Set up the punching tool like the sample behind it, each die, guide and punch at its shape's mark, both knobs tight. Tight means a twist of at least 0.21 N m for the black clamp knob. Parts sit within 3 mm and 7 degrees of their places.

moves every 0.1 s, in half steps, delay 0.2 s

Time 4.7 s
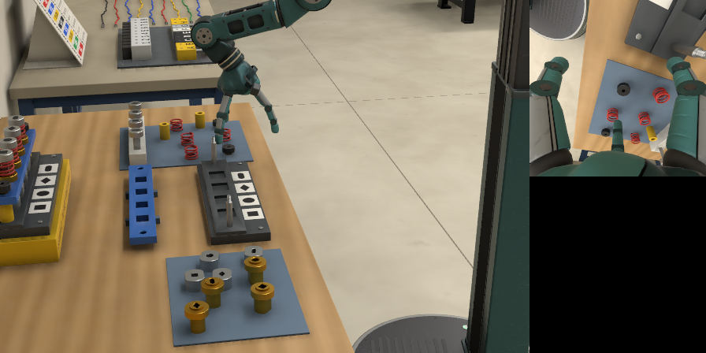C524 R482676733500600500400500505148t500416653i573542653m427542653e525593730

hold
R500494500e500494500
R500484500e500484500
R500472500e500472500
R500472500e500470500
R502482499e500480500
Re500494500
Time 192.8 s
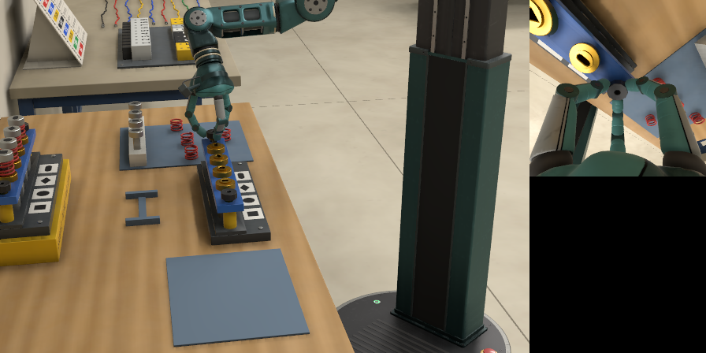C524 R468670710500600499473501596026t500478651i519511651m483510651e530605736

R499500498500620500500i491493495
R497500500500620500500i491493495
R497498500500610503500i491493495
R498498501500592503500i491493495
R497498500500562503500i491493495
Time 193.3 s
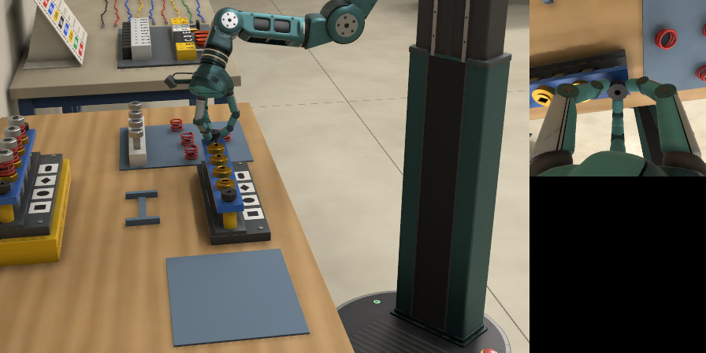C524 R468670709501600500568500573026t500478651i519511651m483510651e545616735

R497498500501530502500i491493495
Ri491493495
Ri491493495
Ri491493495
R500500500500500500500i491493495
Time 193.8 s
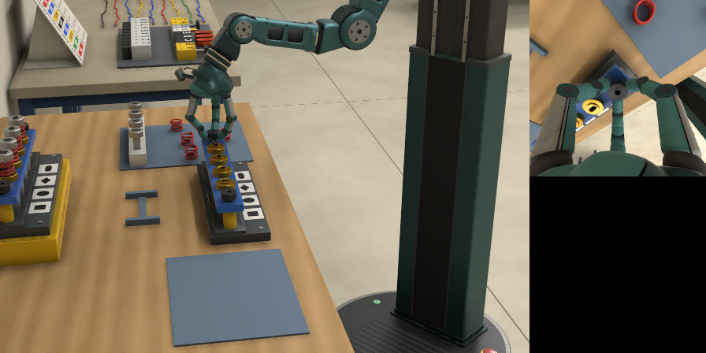C524 R468670709500600500590500543026t500478651i519511651m483510651e548617734

Ri491493495
Ri491493495
Ri491493495
Rt500505498i494495497m506497497
R498498501500496500500t500501500i499499500m501499500
R497498503502478499500t500499500i501500500m499500500
R498498501505438493500t500499500i501501500m499501500
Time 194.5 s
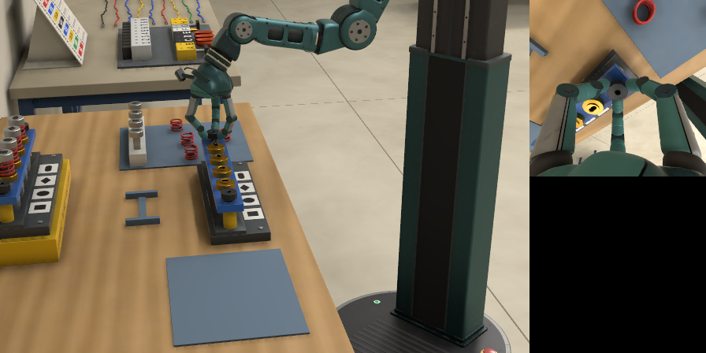C524 R468670709499600500590501544027t500478652i519511651m482510651e548617734

R498498501508404491500t500498500i502501500m499501500
R499498498509386492500
R499500498509382495500i500500499m500500499
R500500497509384495500
R502498499507384496500
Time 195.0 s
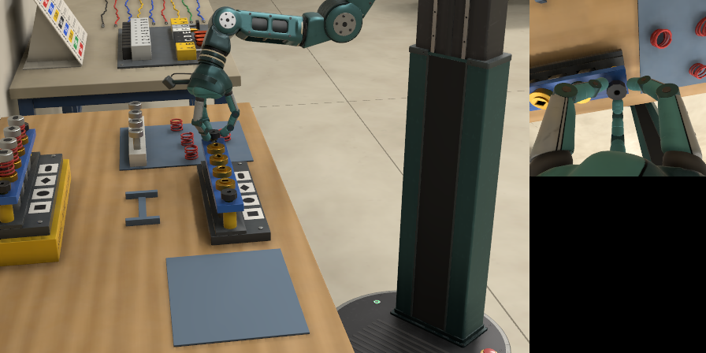C524 R468670710502600508533492594032t500475652i521512651m480512651e538611735

R503498497504384499500
R503500500502384499500t500500499
R501500502500384500500i501501501m498501501
R500498500499384498500t500499500
R500498500500384500500
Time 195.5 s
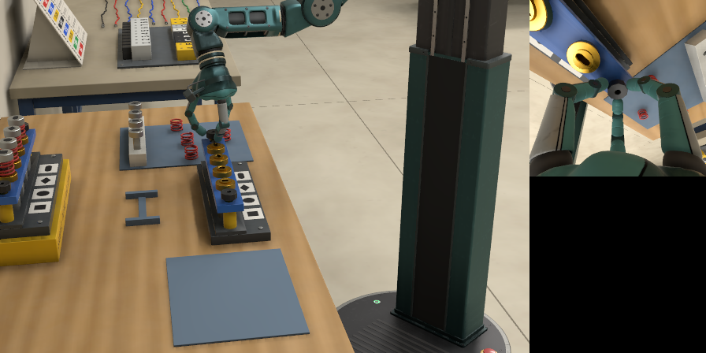C524 R468670710493599510446488583032t500475651i521512650m480512651e528603732

R500498500500386500500t500499501i501501501m498501501
R503500500502384499500t500499501i502501501
R500500500502386499500t500499501
R500500500502384499500t500499500m499501500
R500498500500384500500t500499500
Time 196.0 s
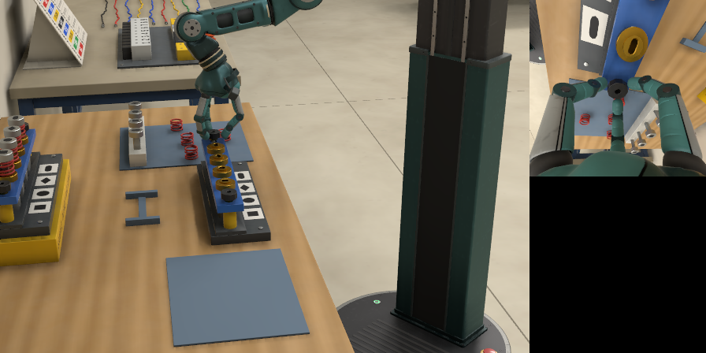C524 R468670710488599498402488487037t500473652i523513652m477513652e518590725

R502498499500384500500
R500500500500384500500
R500500500501384502500
R500500500501386502500
R500502500501386502500
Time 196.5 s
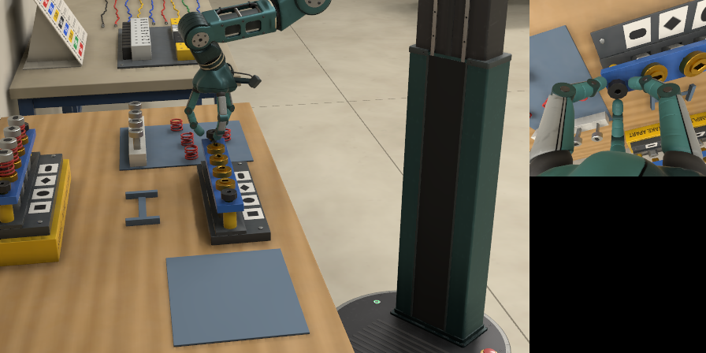C524 R468670710495599488459487409038t500472652i523513652m476514652e524596722

R499500498500384500500
R500500500500384500500
R500500500501384502500
R500502500501384502500
R500502500500386500500
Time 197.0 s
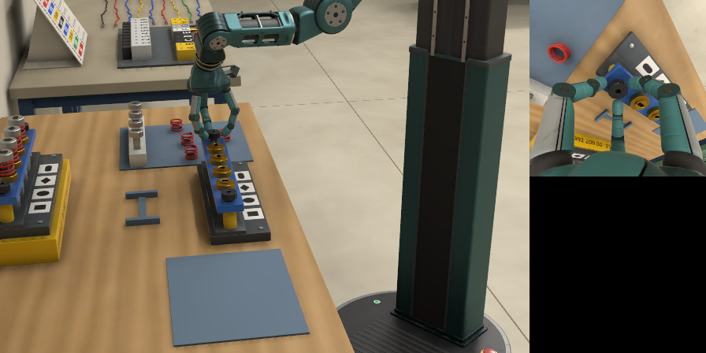C524 R468670710506599489547487413038t500472652i523513652m476514652e533605724

R500502500500386500500
R500502500498392501500
R499500498498408501500
R500500500498432501500
R500500500501464502500
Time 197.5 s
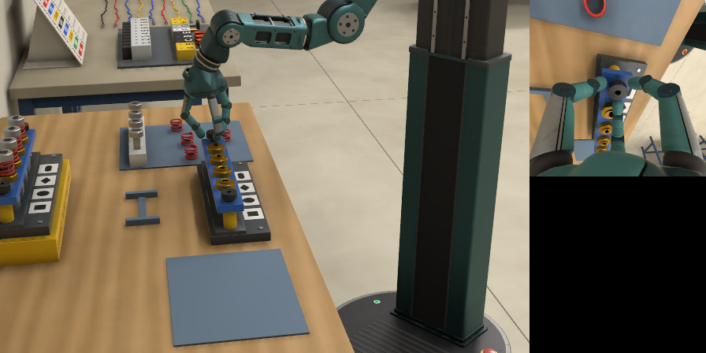C524 R468670709512599499599488491038t500472652i523513652m476514652e540612729

hold
R500500500500500500500
hold
Rt500504500i497498500m503498500
Rt500505500i496498500m504498500
R501500502500502500500t500505500i496498500
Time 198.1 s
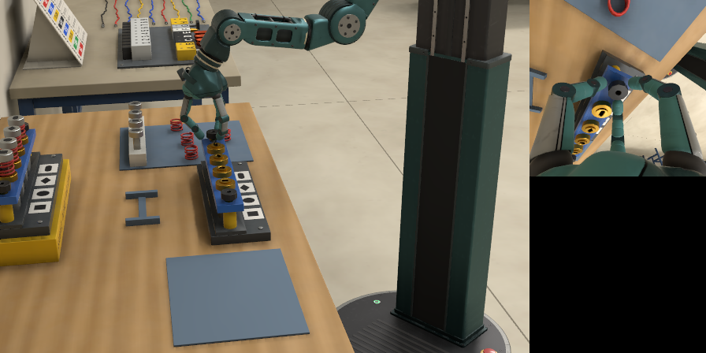C524 R468670709512599502598488513038t500472652i523513652m476514652e541613730

R500500500500506500500t500505500i496498500m504498500
R500500500500524500500t500505500i496498500m499500500
R501500502500562500500t500501500i499500500m501500500
R501500502500596500500t500506497i492496496m509495496
R503500500500612500500t500513494i484491491m518490491
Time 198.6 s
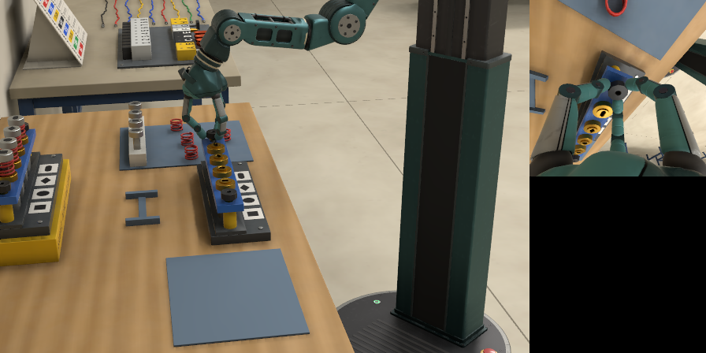C524 R468670710512599500599488501029t500479653i519511653m479512653e541612730

R503500500500616500500t500519490i477487486m523487486
R503500500500616500500t500518491
R502498499502616499500m522487487
R502498499502616499500
R502498499502616499500
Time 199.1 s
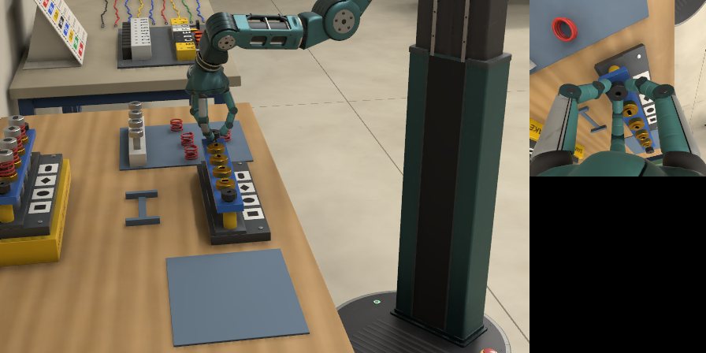C524 R468670710506599490557488418025t500480652i518510652m481511652e535607725

R502498499500616500500
R500498497499616498500
R499498498499616498500
R499498498499616498500
R499498498500616500500
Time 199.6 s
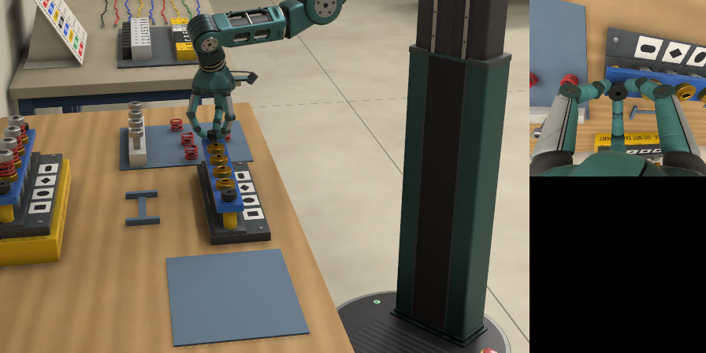C524 R468670710495599489460488409025t500480652i518510652m481511652e523595722

R499498498497616500500
R499498498497616500500
R497498500497616500500
R497498500498616501500
R497498500498616501500
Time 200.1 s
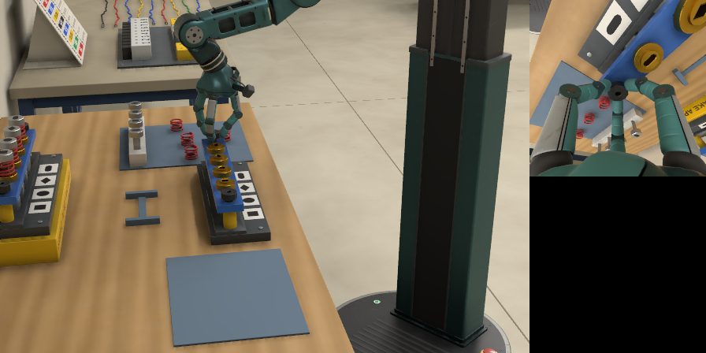C524 R468670709488599499402488486025t500480652i518510652m481511652e518590725

R497498500498616501500
R497498503497618500500
R497498503497618503500
R497498503497616503500
R500498503498616501500
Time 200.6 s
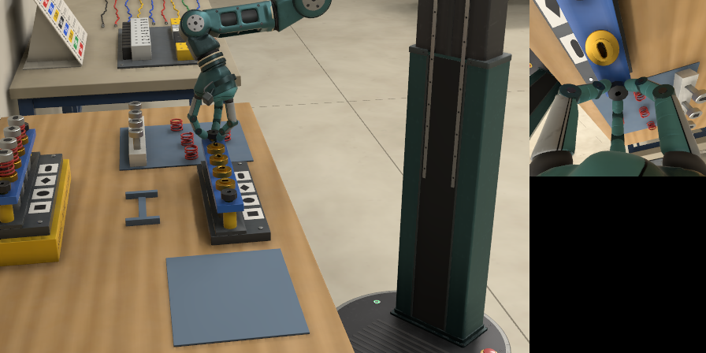C524 R468670709493599510436488576025t500480652i518510652m481511652e526601731

R500498503498618501500
R500498503500616503500
R500498503500616503500
R501498504500616503500
R500498503500610503500
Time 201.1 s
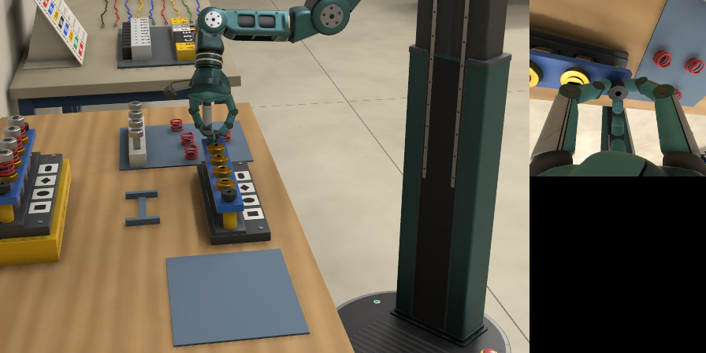C524 R468670709503599512521487597025t500480652i518510652m481511652e534608733

R501498502500592503500
R501498502500568503500
R501498502501536502500
Ri478488487m522488488
hold
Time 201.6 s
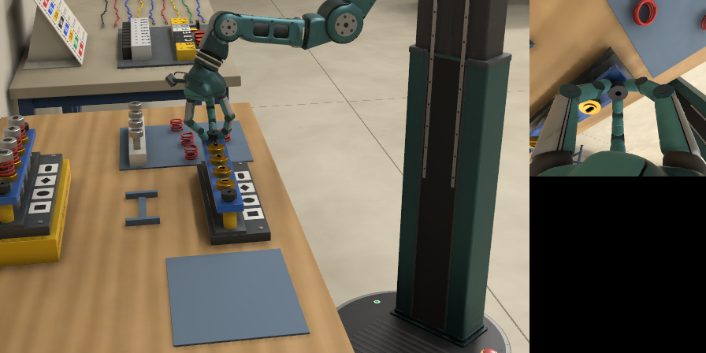C524 R468670709511599505589488544025t500480652i518510652m481511652e541613732

hold
R503498500500496500500t500510495i486493493m514493493
R503498500500488500500t500502499i497499499m503499499
R503498500500450500500t500499500i501500500m499500500
R503498500500410500500t500499500i501501500m499501500
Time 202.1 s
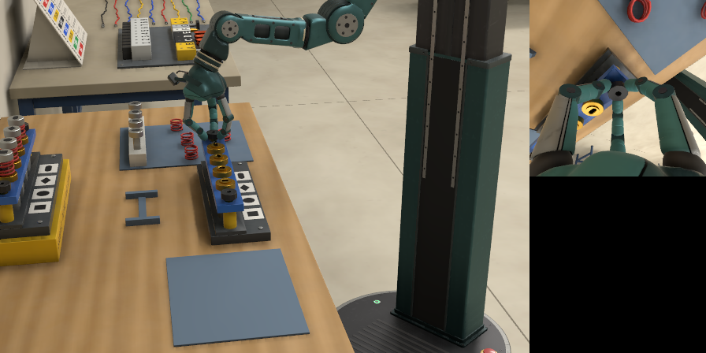C524 R468670709511599506589488544026t500479652i518510652m481511652e541613732

R503498500498388501500t500499500i501501500m499501500
R502498499498384501500t500499500i502501500m498501500
R502498499500384500500t500498499i503502500
R502498499499384498500
R500498500499384498500
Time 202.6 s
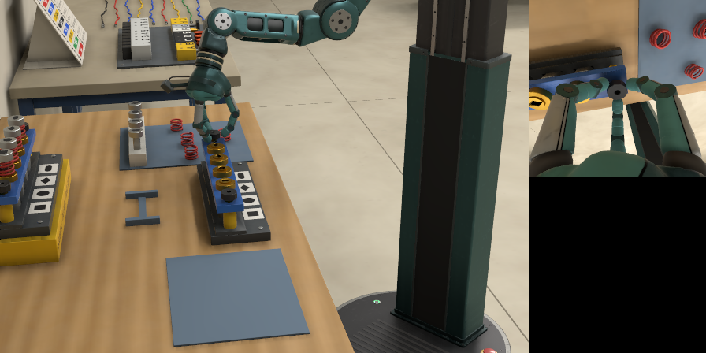C524 R468670710503599512529488595032t500475653i521512652m478512652e535609733

R498498501499384498500t500499500m499501500
R500500500500384500500i501501500
R500500500500384500500t500499500
R500500500500384500500m499501500
R500498500499386498500
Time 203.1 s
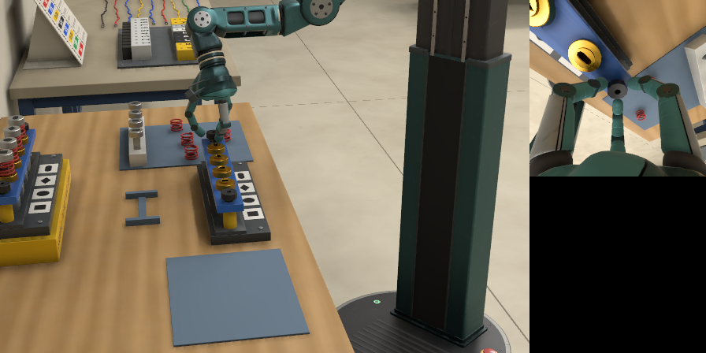C524 R468670710491599509434487574036t500474652i523513652m477513652e524599731

R500498500500386497500
R500498500502384499500
R500498500500384500500
R501500502500384500500
R500498500500386500500t500499500
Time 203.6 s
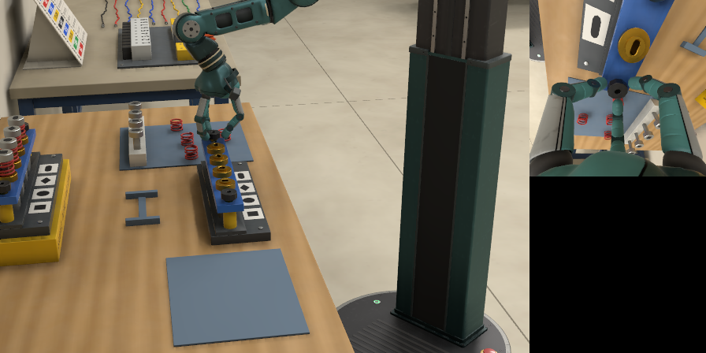C524 R468670710488599498402488483038t500473652i524514652m476514652e518589725

R500500500501384502500
R500500500501384502500
R500502500501384502500
R499500498500386500500
R500500500500386500500
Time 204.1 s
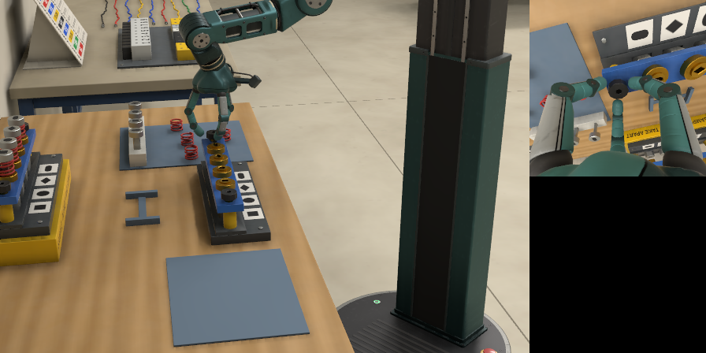C524 R468670710496599488463488408039t500472652i524514652m476514652e526598722

R500500500501384502500
R500502500501384502500
R500500497501384502500
R500500500500386500500
R500502500500384500500
